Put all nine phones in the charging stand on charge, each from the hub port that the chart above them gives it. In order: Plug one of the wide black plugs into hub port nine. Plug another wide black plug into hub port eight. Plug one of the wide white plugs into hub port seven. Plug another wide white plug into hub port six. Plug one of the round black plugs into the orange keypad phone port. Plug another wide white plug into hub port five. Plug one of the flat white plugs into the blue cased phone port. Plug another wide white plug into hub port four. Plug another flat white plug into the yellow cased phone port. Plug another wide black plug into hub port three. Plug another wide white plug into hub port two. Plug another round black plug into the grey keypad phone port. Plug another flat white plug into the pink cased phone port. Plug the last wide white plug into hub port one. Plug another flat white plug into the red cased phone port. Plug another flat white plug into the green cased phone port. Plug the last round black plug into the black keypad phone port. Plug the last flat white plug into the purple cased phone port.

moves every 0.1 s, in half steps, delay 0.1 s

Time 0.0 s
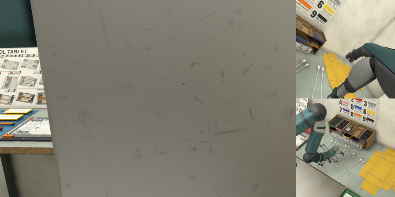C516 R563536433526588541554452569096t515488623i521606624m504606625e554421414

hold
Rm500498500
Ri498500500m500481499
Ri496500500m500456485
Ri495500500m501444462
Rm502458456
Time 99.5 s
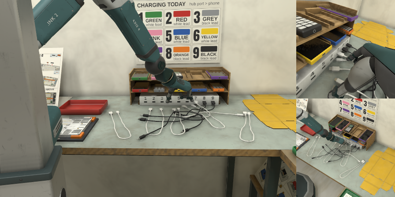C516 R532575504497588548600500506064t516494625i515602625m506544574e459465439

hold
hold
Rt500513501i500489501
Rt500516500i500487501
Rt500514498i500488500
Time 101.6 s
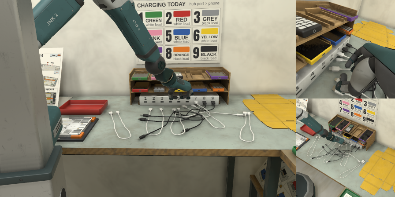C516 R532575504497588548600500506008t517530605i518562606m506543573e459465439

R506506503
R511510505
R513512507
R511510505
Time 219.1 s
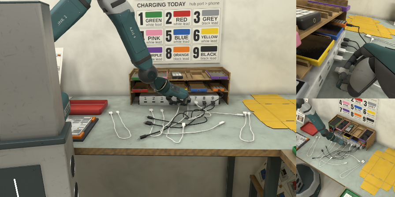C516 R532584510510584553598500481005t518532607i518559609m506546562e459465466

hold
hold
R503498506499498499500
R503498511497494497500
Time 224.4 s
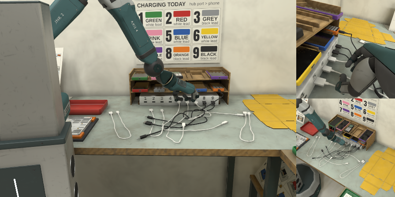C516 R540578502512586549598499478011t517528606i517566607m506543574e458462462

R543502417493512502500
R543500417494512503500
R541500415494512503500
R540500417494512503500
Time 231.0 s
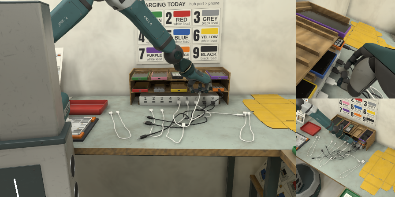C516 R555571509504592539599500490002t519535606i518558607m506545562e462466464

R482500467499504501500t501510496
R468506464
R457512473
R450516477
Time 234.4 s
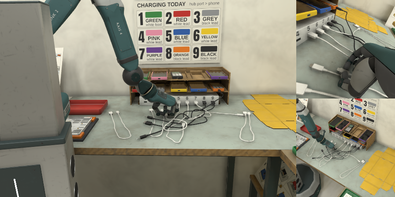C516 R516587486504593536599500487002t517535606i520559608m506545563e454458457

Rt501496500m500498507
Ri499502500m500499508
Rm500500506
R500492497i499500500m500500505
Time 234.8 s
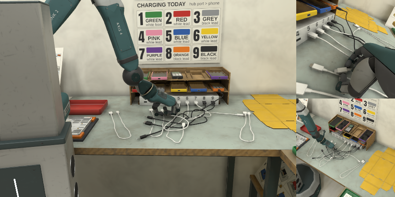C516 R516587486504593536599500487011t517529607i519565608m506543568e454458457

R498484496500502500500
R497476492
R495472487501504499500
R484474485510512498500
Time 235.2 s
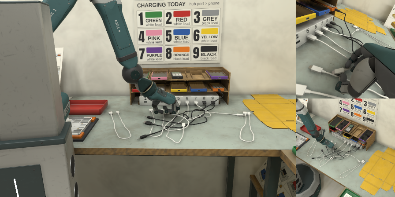C516 R516584485505593536599500486011t517529606i518565608m506543574e451456456

R471480481520522497500
R468484481521522495500
R474488484517518497500
R487494490510510498500
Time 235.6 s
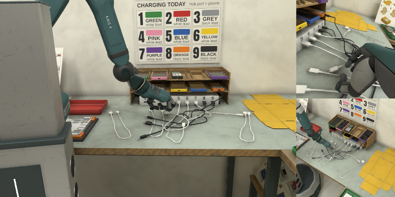C516 R511579482512588545597500474011t517529606i518565608m506543574e446452454

hold
hold
R500500500
hold
R506506505
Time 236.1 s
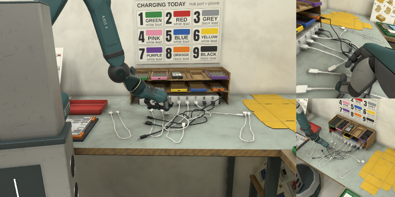C516 R510578481515586548595500470011t517529606i518565608m506543574e446452453

R522514515500498500500
R533522523499496499500
R538524527499496499500
R530526523500496500500
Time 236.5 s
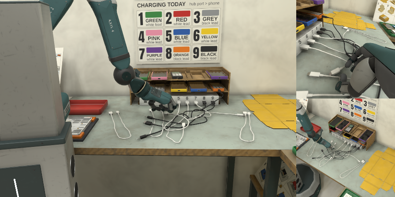C516 R515582484514586548596500472011t517529606i518565608m506543574e450454455

R519528515
R513524510500498500500
R512514508
R513506510
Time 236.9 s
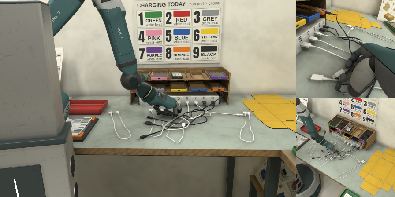C516 R519587488513587548596500473011t517529606i518565608m506543574e456460458

R513504510500498500500
R513504510t500500501
R513504510
R510502507
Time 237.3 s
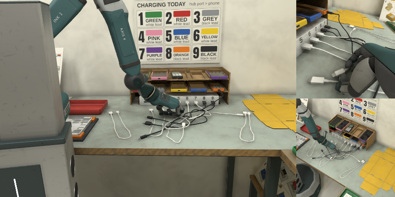C516 R522588490513587548597500474011t517529606i518565608m506543574e458461459

hold
hold
Rt500501500i500500499
hold
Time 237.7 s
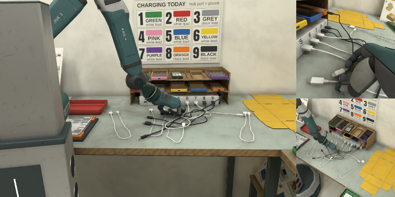C516 R523588490513587548597500474011t517528607i518565608m506543574e458462459

R501498501497496500500m499501501
R501488501492492500500
R500484503487488502500
R497484503486486503500
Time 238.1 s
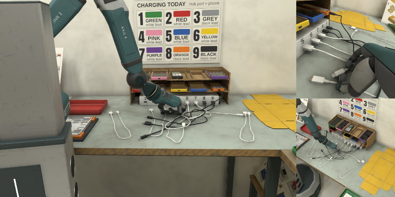C516 R523587490511588546597500477011t517529607i518565607m506544575e457461459

R497488503483484503500m501500500
R499492504483482503500i500500501
R499492504482480502500
R499492504480478501500
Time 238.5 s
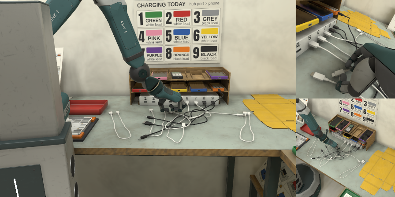C516 R522585490503594535600500490011t517529607i518566608m506544575e454458458

R499492504480476501500t500499500
R496494504479472499500
R496494504477470498500
R497492503479472496500
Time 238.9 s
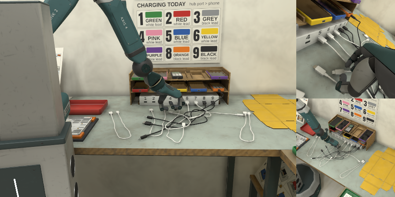C516 R522584491499598522600500507011t517529607i518566608m507544575e452457458

R499494504486480498500
R499498504493490499500
R499500501
hold
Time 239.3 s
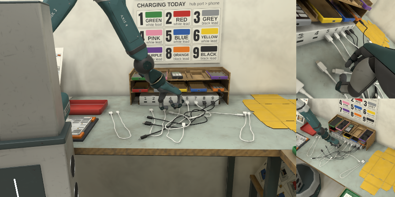C516 R521582491498599510597500523011t517529607i518566608m507544575e451456459

R500500500
R503506503499498501500
R506520508497496500500
R506528511497496500500
R504528507
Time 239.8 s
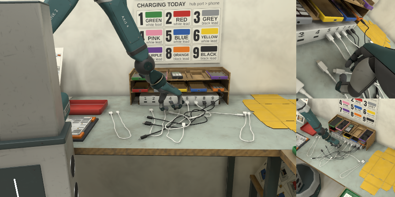C516 R522583491498600510597500523011t517529607i518566608m507544575e453458459

R500520503500498500500
R500510500
R500504500500500500500
hold
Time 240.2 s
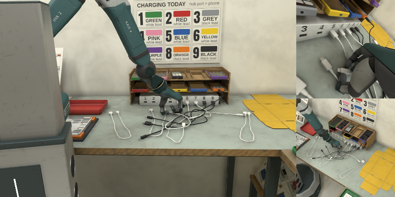C516 R522588492498600508597500525011t517528607i518565608m507544575e456460461

Ri500499500
Rt500505500i500495500
hold
Ri500495500
hold
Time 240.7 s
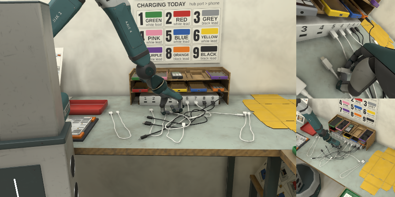C516 R522588493498600509597500525006t517532607i518562608m507544575e456460461

R499502499504506501500t500502500
R500502497509514503500t500499500i500499500
R500504497516520504500t501503497i501494497m500500498
R500504497519526504500t502509495i502489494m500500497
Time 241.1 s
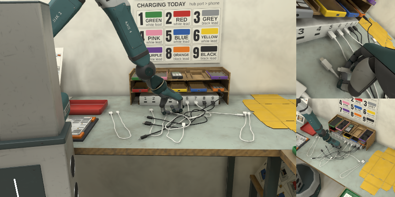C516 R522588493497599513598500519005t517533607i518560608m507544575e456460461

R500502497521528504500t502511495i502488494m500500497
R500502497521528501500t501508496i502491496m500500497
R498502496521526501500t500507497i501493497m500500497
R498502496521524501500t500505498i501495498m500500497
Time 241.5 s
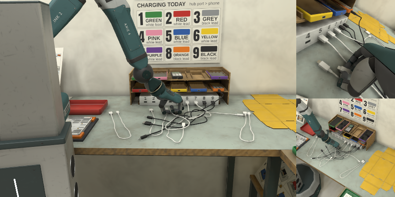C516 R523589493499596527600500502001t518535605i519556606m507544571e456461461

R500502497520524499500t500504499i500496499m500500497
R500502497520520499500t500503499m500500497
R500502497517518497500t500502499i500497499m500500497
R500502497513512498500i500497500
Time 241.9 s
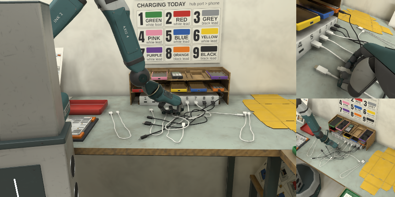C516 R523588493506591542599500484001t518534606i519557607m507544567e457461461

R500502497508508500500t500501500i500498500m499500500
Rm500500502
Rm500500503
Rm500500504
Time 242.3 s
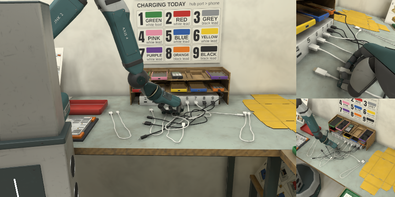C516 R523588493509588546598500479002t517534606i518557608m506544566e458462461

hold
Rt501506497i501494497
Rt501512493i502488493m500500499
Rt502519489i504483488m500500497
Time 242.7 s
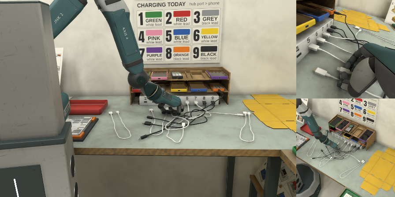C516 R523588493509588546598500479001t518534606i519556608m506544570e458462461

Rt503521488i503481487
Rm500500497
Rm500500497
Rm500500497
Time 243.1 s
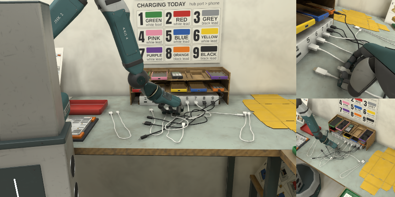C516 R523588493509588546598501479000t518535606i519555607m506544566e458462461

hold
Rm500501498
R500492497
R500470494
R503452491500502500500
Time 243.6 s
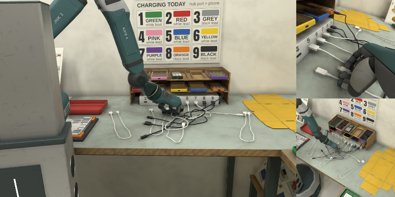C516 R523588493509588546598501479000t518535606i519555607m506545563e457461460

R507442487
R511440483497502500500
R515440478497504500500
R516436474499504501500
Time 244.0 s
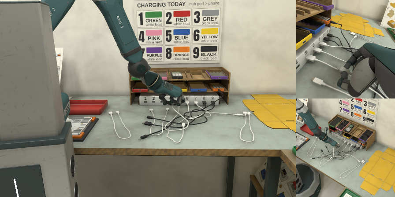C516 R524576490510589545598500478000t518535606i519555607m506545563e449454456

R519430471496504502500
R526424469496504502500
R533422471496504502500
R550432481496504502500
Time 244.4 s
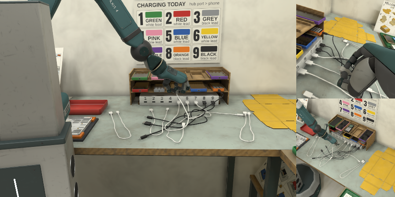C516 R529561485511590543597501475000t518535606i519555607m506545563e439448451

R575450499496500502500
R588482520496496502500
R583516543497494500500
R565542559499490499500
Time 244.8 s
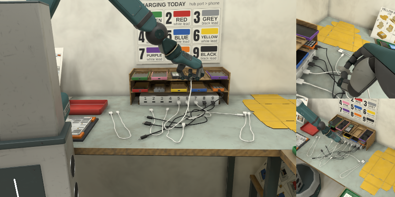C516 R543551484509591540597501475000t518535606i519555607m506545563e442449450

R542562567500490497500
R523570571501490499500
R513570570501490499500
R509556563500490497500
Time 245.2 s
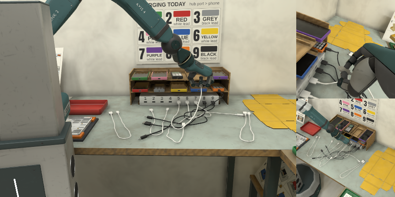C516 R553562498506592540598501482000t518535606i519555607m506545563e456460458

R504536554500492497500
R501518537501494499500
R498508517
hold
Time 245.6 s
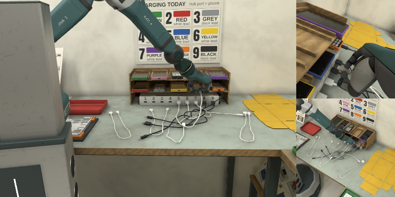C516 R555571509504591540599500488000t518535606i519555607m506545563e462466463

R499500501
hold
hold
hold
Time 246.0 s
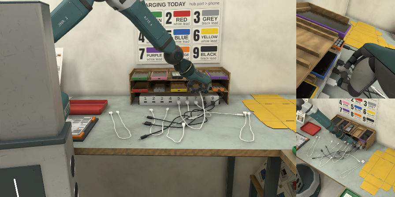C516 R555571509505591541599500488000t518535606i519555607m506545563e462466464

R500502503493496507500
R500502508488492513500
R502502513489490512500
R502502513492492509500
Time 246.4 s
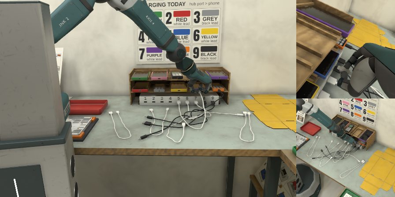C516 R555572510498593536600506492000t518535606i519555607m506545563e463467464

hold
hold
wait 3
R500500503
R500500508
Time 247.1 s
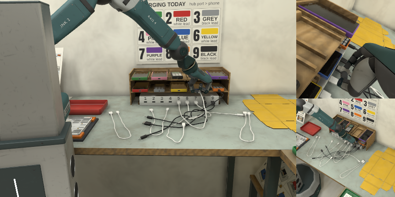C516 R555572512494594533599508494000t518535606i519555607m506545563e463469465

R500500508
R500500508
R500500508500498500500
R499500510
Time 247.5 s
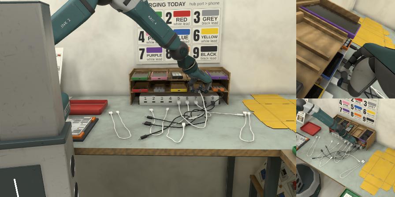C516 R555572513494594533599508494000t518535606i519555607m506545563e464469466

hold
hold
hold
R499500499
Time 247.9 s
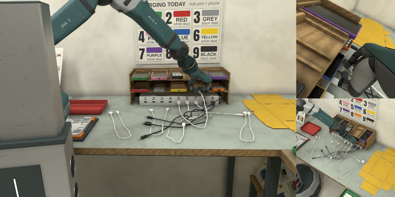C516 R555572514494594533600509495000t516535606i519555607m506545563e464469466

R500500492
R500500486500502500500
R499500483
R500500486500502500500
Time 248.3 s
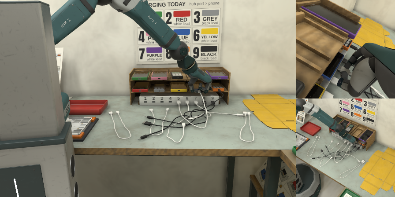C516 R555572513494594533599508494000t518535606i519555607m506545563e463469466

hold
hold
R501498499
R500498500
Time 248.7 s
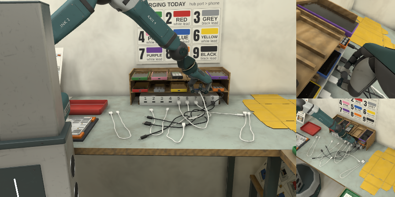C516 R555572511494594533599508494000t518535606i519555607m506545563e463468465

hold
hold
R500500503501500499500
R500500506
R500500508
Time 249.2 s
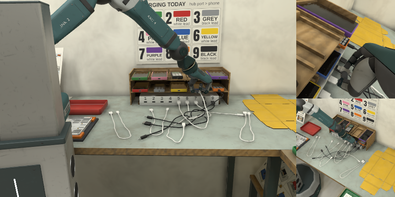C516 R555572511495594534599508493000t518535606i519555607m506545563e463468465

R500500508
R500500508
R499500510500498500500
R499500510
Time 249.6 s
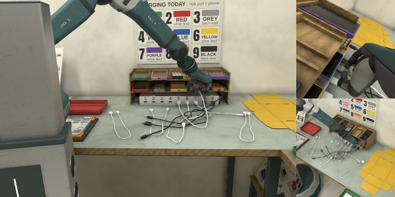C516 R555572513495594534599508494000t518535606i519555607m506545563e463469466

R500500508
hold
hold
R499500504
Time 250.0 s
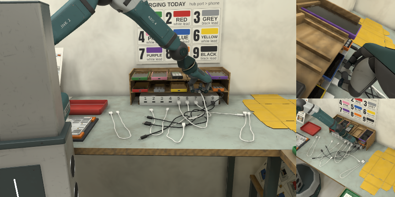C516 R555572514494594534600508494000t516535606i519555607m506545563e464469466

R499500507
R499500504
R499500499
R498500490499500499500
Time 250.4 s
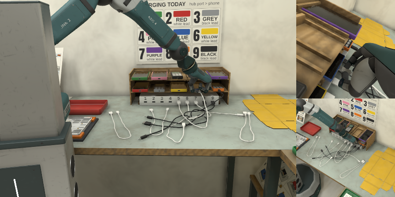C516 R555572514494594534600508494000t516536606i519556607m506545563e464469466

R498500482499502499500
R498500476500504500500
R498498473500504500500
R498500473500504500500
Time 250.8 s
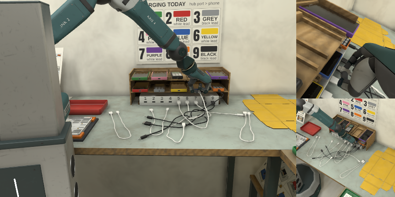C516 R554572511495594534599508493000t517535606i519555607m506545563e463468465

R499500472500504500500
R499500475500504500500
R501500482
R498500490
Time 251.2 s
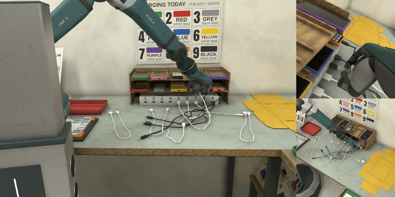C516 R554572506496594534599507490000t517535606i519555607m506545563e462467463

hold
R500500497
hold
hold
